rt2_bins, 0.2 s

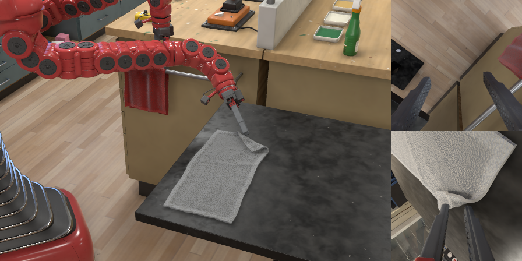R 734 -504 783, 7 -79 -61, 49 56 -67, 22. L 592 -106 891, 0 0 -100, 0 100 0, 80. Camera 0 -1878 1702, 33 80 -51, 93 -38 0

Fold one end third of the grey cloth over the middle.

0 127 135 134 138 121 127 184 128 129 128 128 128 128 0
